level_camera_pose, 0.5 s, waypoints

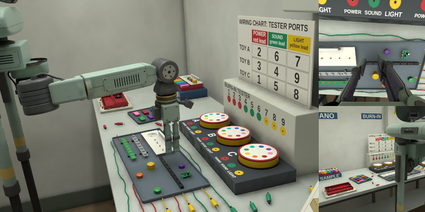R -4 455 978, 0 100 1, 30 1 -95, 30. Base. Camera 522, -3 31 95, 100 9 0
R499614494500600501530501405030 B500500500

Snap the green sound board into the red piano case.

R508615469500600500530500405030
